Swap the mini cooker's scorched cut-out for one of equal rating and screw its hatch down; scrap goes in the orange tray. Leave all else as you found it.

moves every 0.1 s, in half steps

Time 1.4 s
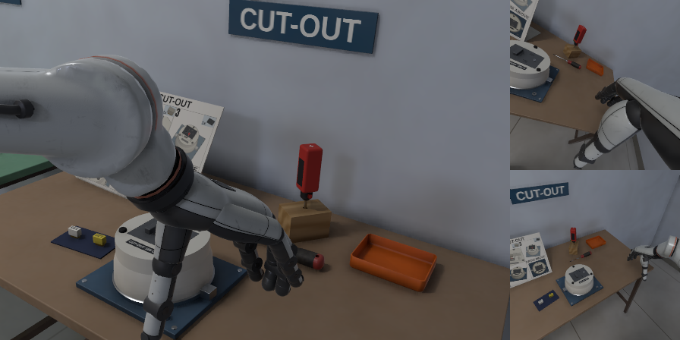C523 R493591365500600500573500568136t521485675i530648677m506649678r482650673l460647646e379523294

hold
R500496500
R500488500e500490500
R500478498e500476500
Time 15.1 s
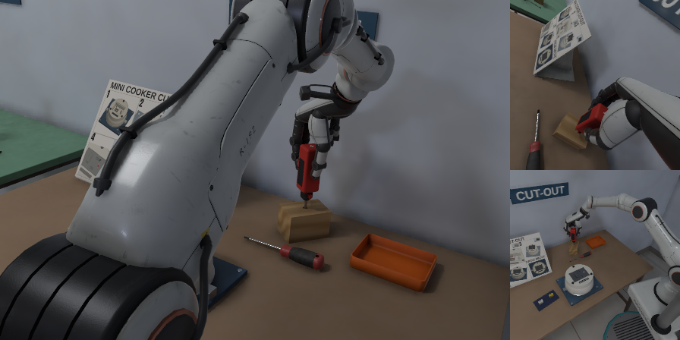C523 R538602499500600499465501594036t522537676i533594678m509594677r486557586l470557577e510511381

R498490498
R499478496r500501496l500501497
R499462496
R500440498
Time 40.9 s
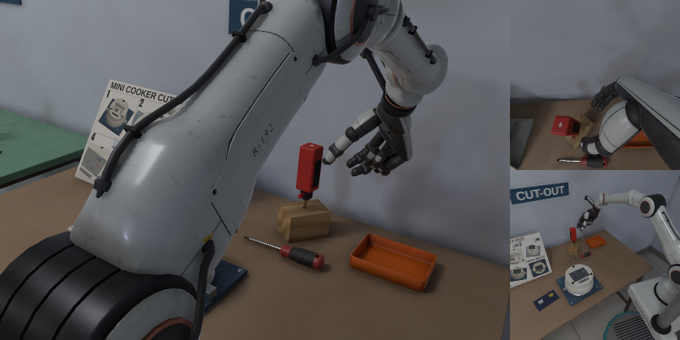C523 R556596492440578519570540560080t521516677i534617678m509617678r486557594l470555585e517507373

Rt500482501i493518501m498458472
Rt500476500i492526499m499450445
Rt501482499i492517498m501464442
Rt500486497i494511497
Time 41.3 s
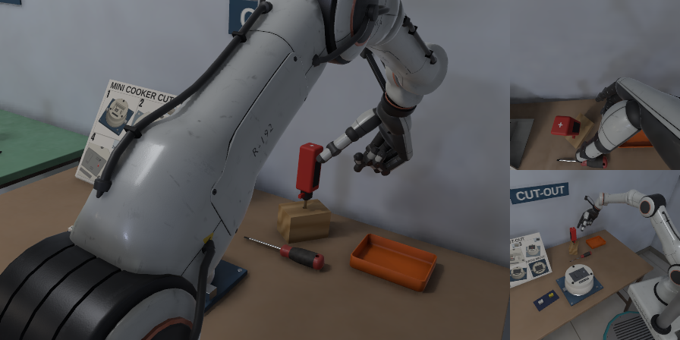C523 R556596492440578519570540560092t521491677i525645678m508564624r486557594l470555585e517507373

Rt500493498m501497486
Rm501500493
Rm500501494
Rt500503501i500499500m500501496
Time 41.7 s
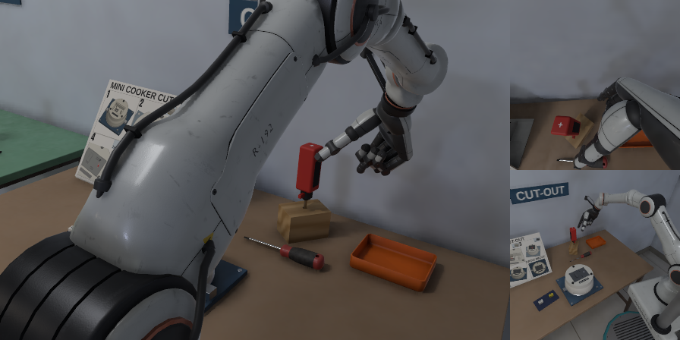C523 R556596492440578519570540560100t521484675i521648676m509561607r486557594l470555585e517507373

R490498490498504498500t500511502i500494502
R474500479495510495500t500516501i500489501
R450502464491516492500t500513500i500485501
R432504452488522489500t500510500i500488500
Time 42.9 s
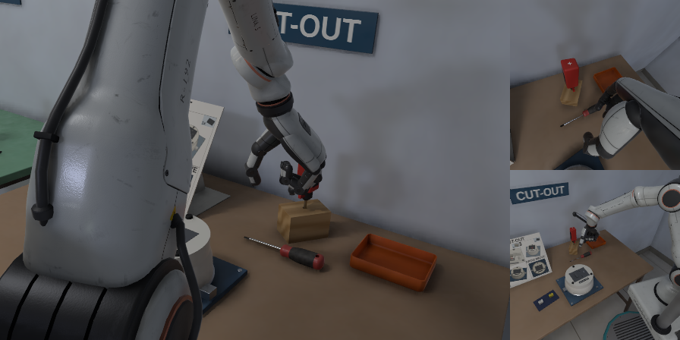C523 R514601466470593522595529506035t522526667i523603662m509562606r486557594l470555585e485481357

R399510454480532486500t501504490i502490494
R396512459480532486500t501507493i501491499
R395512463480532486500t502512495i501495500
R394512469482532488500i500495500
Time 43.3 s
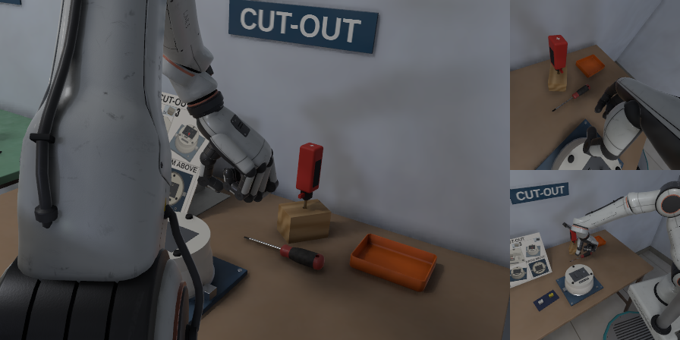C523 R493604457486598515596517478020t523536655i525592657m509562606r486557594l470555585e474483360

R396512471482532488500t501507499i500496500
R395514473480530488500t500502500
R394514477482530490500
R402514479483528491500t500501500
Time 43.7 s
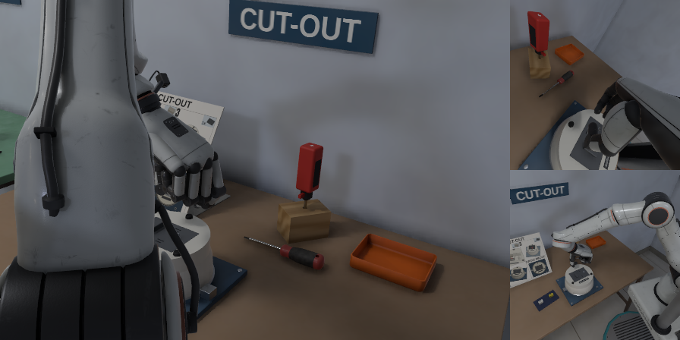C523 R471606451498600505589504455012t524542655i525589657m509562605r486557594l470555585e462492370

R420514482487524491500t500500499
R443518487491516494500t500501499i500497499m500500499r500500499l500500499
R471518490494508499500t500501500i500499500m500500501r500501500l501500500
R491510494496504501500i500499499m500500501
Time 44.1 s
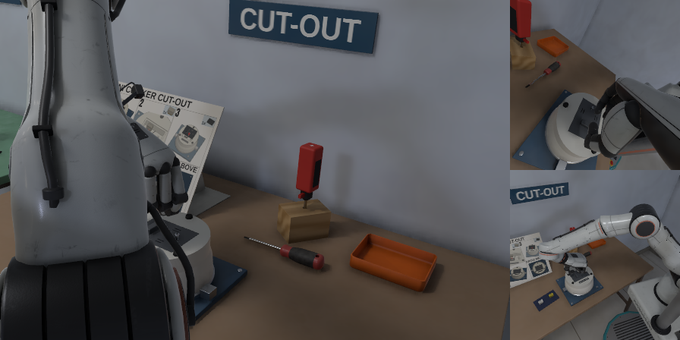C523 R459610448505600498582495443011t524543654i525588656m509562605r486557593l470555584e455500376

R498502498t501504499i501496498m500500498r500500498l501501499
Rt500501500i500499500m500501500r500499500l500501500
Rt500502500i500498500m500500499r500500499l500500499
Rt500500501i500502501m500500502r500500501l500500501
Ri500501500
Rr500500501
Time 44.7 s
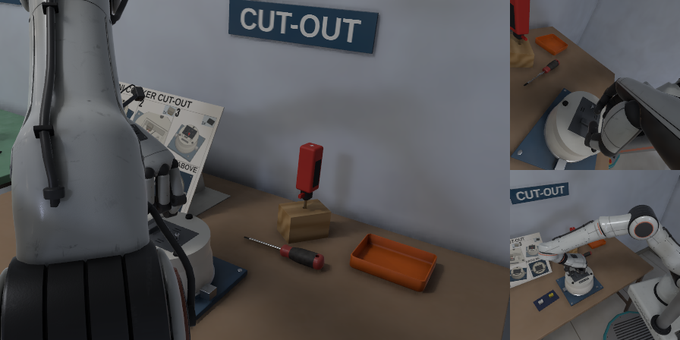C523 R459610448504600497582495443008t525546655i525588656m509561606r486557593l470556584e455500377

hold
hold
R500516498
R498532498
R498534498
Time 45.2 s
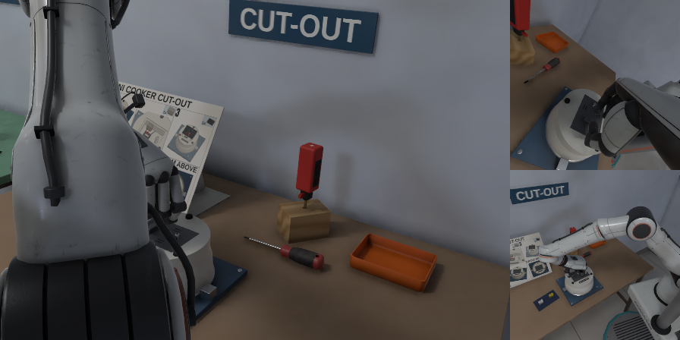C523 R458615448504600497582495443008t525546655i525588656m509561606r486557594l470556585e454502378

R498524498
R500518498
R503516496
R503510496
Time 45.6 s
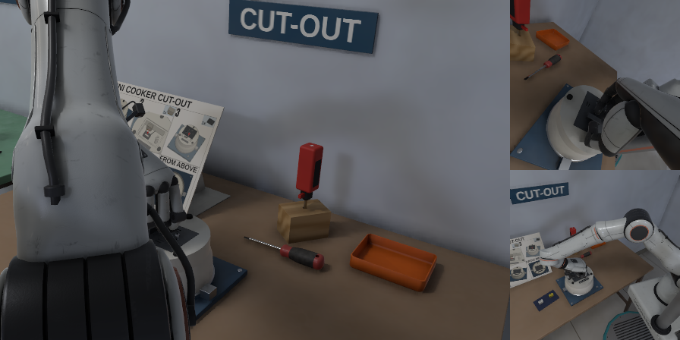C523 R458619448504600497582495443008t525546655i525588656m509561606r486557594l470556585e454504380

hold
hold
Rt500503500i500498500
Rt500505500i500495500
hold
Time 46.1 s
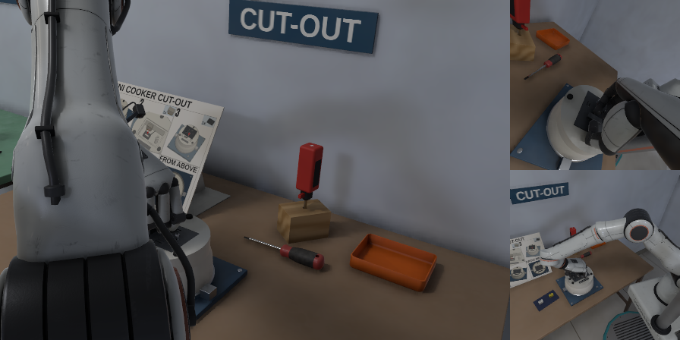C523 R458619448504600497582495443003t525549655i525585656m509561606r486557594l470556585e454504380

Rt500499500i501495500
R500500498i501495500
Ri501495500
Rt500501499i500499499
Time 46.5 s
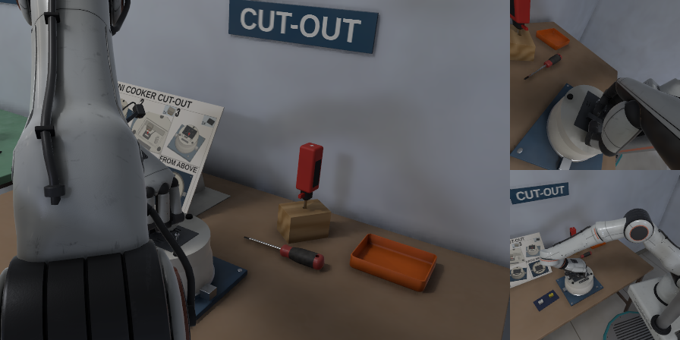C523 R458619448504600497582495443003t525547655i526580657m509561606r486557594l470556585e454504380

Rt500507497i500496497m500500496r500501497l500500497
Rt501511496i501492495m500499495r500500496l501500496
Rt501511496i501491495r500500496l501501496
Rt501511496i502490495m500500495r500500496l501501496
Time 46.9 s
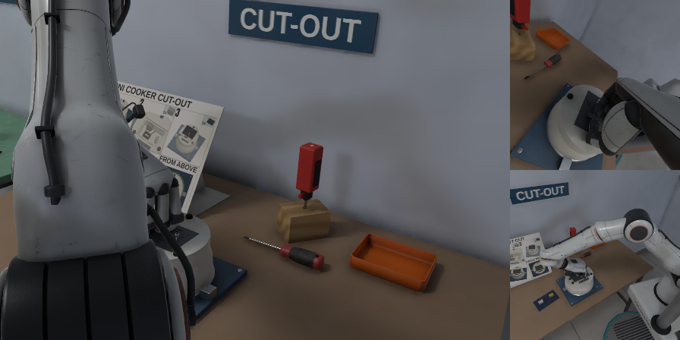C523 R458620448504600497582495443000t524550654i526580656m509561601r486557589l470556580e454504380

Ri502489495m500500495r500500496
Rr500501496l501501497
Rm500500496r500501496l500501497
Rm500500496r499501496l500501497
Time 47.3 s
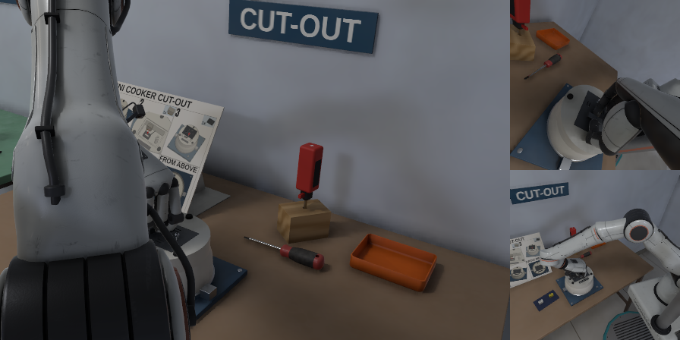C523 R458619448504600497582495443000t524550654i526580656m509561595r486558584l470558576e454504380

R500498498
Rm500501496r499501497l500501497
R500496498
hold
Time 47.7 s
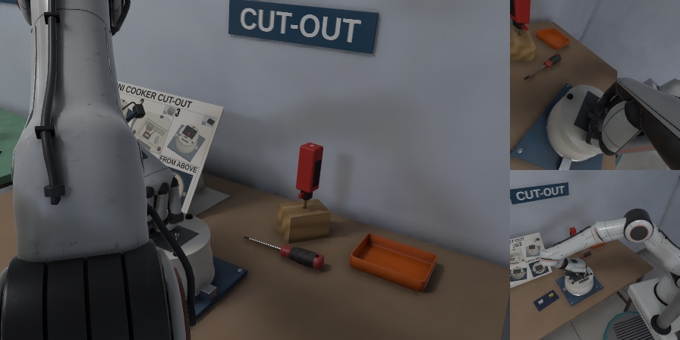C523 R458619448504600497582495443000t524550654i526580656m509562590r486559581l469559573e454504380

R500496498m500502498r500502498
R500492498
R500486498
R500482498
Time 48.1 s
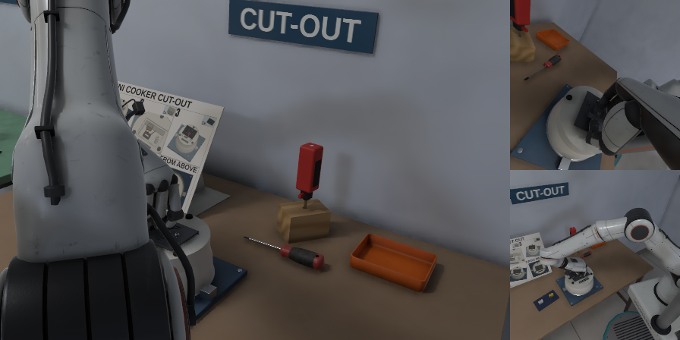C523 R458617448504600497582495443001t524550654i526580656m509564589r486560580l469559573e454503379

R502478498
R502478498
R500480498
hold
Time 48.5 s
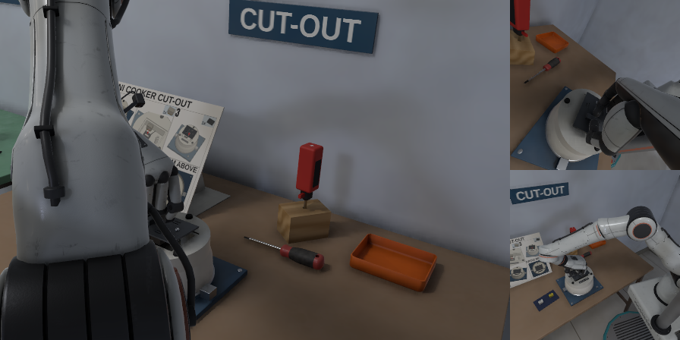C523 R458613448504600497582495443000t524550654i526580656m509564589r486560580l469559573e455502378

hold
hold
hold
R518498489
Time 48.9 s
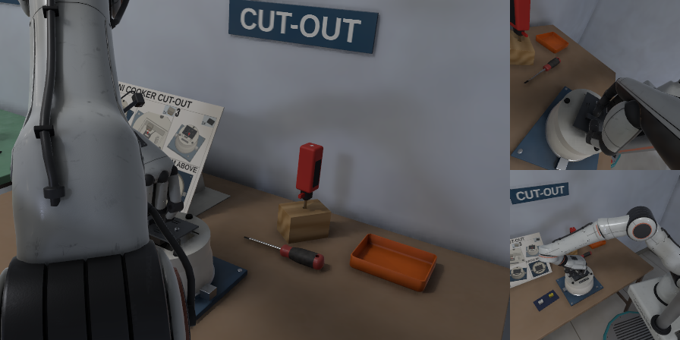C523 R458613448504600497582495443000t524550654i526580656m509564589r486560580l469559572e454502378

R538498483500498498500
R558498477
R564498474501498496500
R556500476
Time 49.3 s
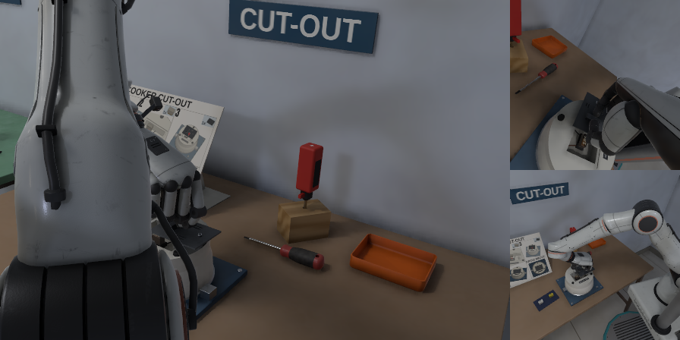C523 R471614443505600498583494444000t524550654i526580656m509564589r486560580l469559572e459497375

R538504483501500496500
R525510489
R516516491
R507518495
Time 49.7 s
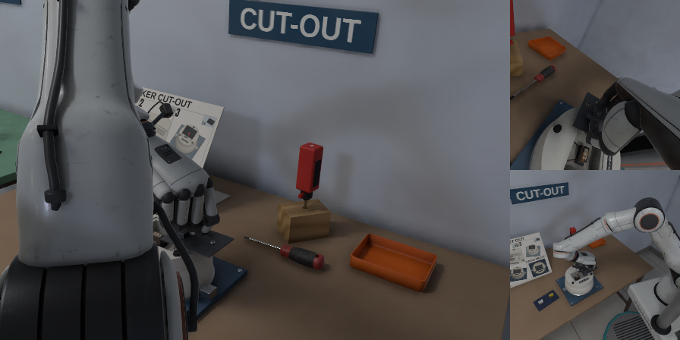C523 R476617441507600498583493444000t524550654i526580656m509564589r486560580l469559572e461495374

R503518496
R500510498
hold
hold
R500498498
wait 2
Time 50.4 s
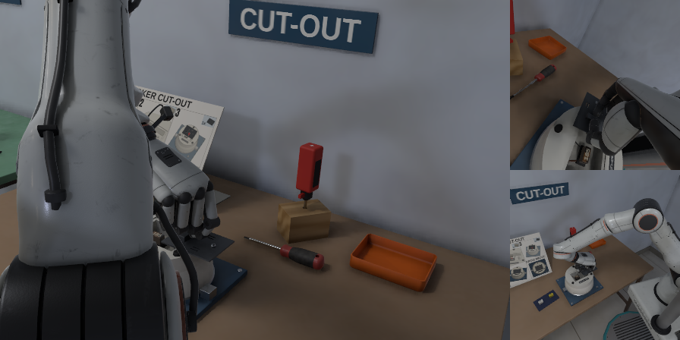C523 R476617441507600498583493444001t524550654i526580657m509564589r486560580l469559572e461496375

hold
R500498498
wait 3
Rt501508497i501492496
Rt500502499i500498499
Rt500499500i500501500
Rt500498500i500502500
Rt500497500i500502500
Rt500497500i500503500
Rt500494500i499507500m500499503r500499502l500499502
Rt500496500i499507500m500499508r500499505
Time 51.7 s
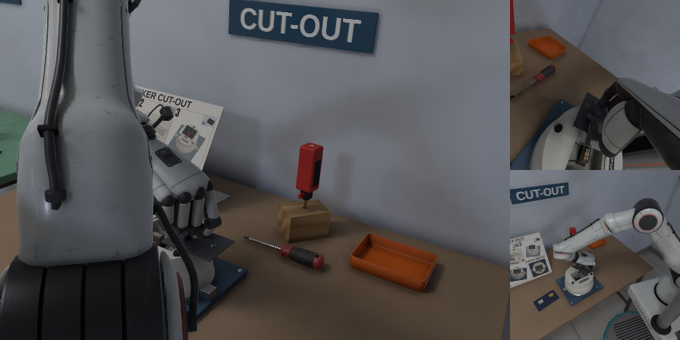C523 R476618441507600498583493444007t524546654i526585656m509564589r486560580l469559573e461496375

Rm500500510r500499505l501497507
Rm500500509r500498509l501499505
Rt501500501m499499508
R500494498r500501505l500500502
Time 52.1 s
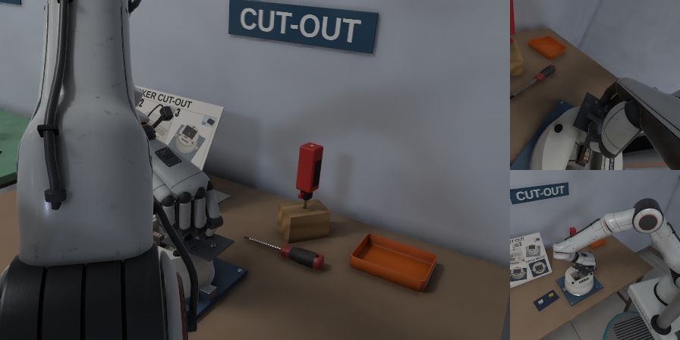C523 R476618441507600498583493444012t524543654i525590657m509562601r486557590l469557579e461496375

R501484496m500500503r500500503l500500502
R501462496m500500502r500500503l500500502
R500446498l501500502
R500446498l501500502
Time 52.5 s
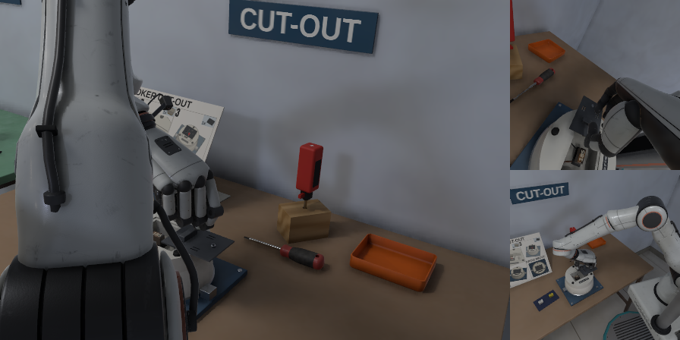C523 R476610441507600498583493444011t525543655i525590657m509562605r486558593l469557582e462493372

R500458498
R500478498l500499502
R500492498
hold
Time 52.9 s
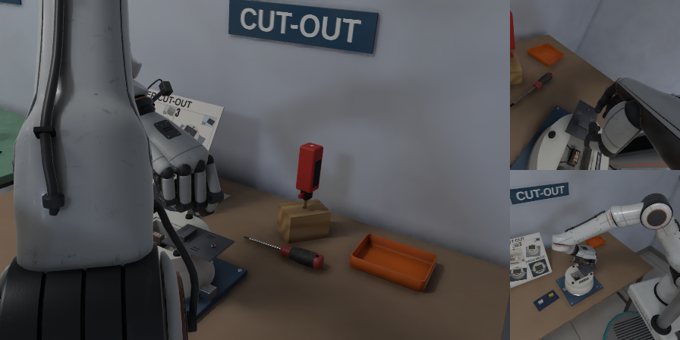C523 R476605441507600498583493444011t525543655i525590657m509561605r486558594l469556584e462491369

Rl501500501
Ri500500501
Rt500496506i498507509
Rt500480518i496526520
Rt500462522i496546519
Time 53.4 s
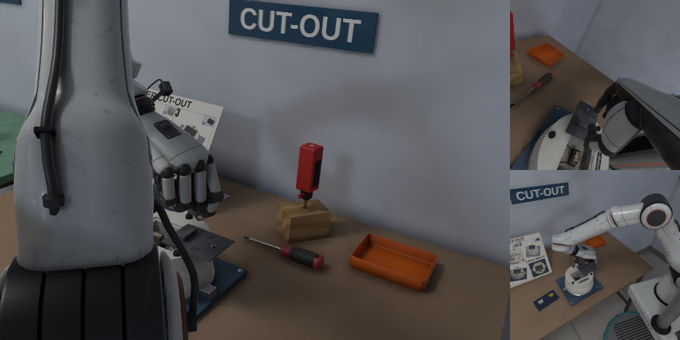C523 R476605441507600498583493444023t525537663i522601669m509562605r486558594l470556585e462491370

Rt500451513i499546508
Rt498462502
Rt497480497i501511497
Rt497493498
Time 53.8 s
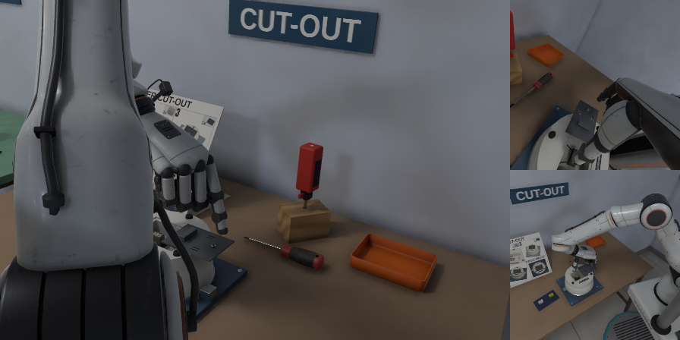C523 R476605441507600498583493444096t523487676i521646677m509562605r486558594l470556585e462491370

hold
hold
R498500500500490500500t500509501i500489502
R494500501500480500500t500515501i500483502
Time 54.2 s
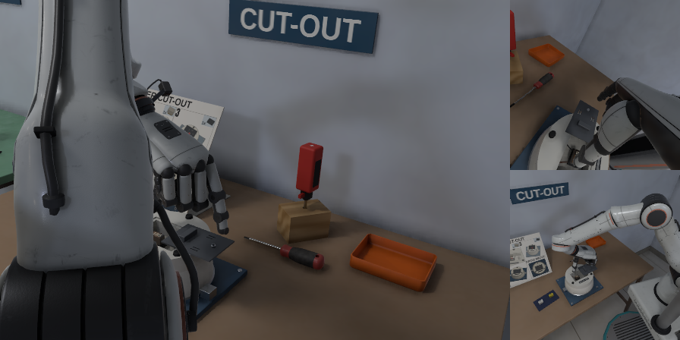C523 R476605441507600498584493446096t521487676i521645677m509562605r486558594l470556585e462491369

R487500502500466502500t500516501i500483502
R485500503500456502500t500513500i500487500
R483502505500450502500t500513500i500488500
R482500507500448502500t500514500i500489500
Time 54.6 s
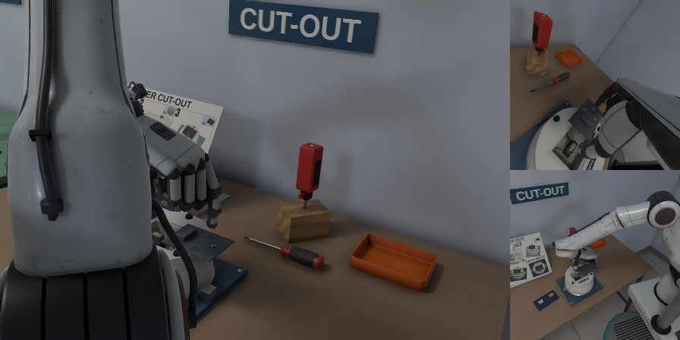C523 R472606442506600499596494474065t522506676i521624678m509562605r486558594l470556585e461487364

R483500505500446502500t500513500i500488500
R483502505500446502500t500511500i500488500
R483502505499446504500t500510500i500488500
R480500506501446504500t500509500i500488500
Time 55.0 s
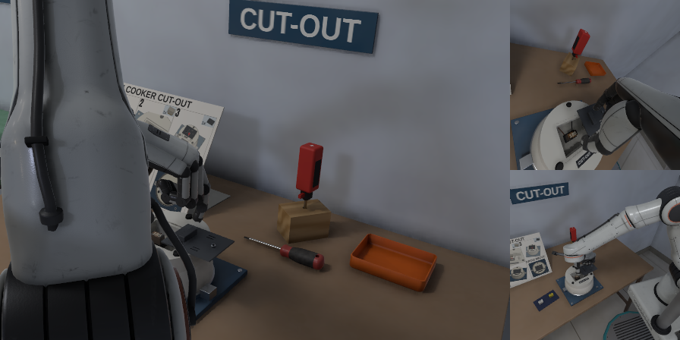C523 R468607444504600499599496516042t522522677i521609678m509562605r486558594l470556585e461482356

R483500505501446504500t500509500i500488500
R483500505500446502500t500509500i500488500
R482500507500446502500t500510500i500487500
R482502507501446504500t500510500i501488500
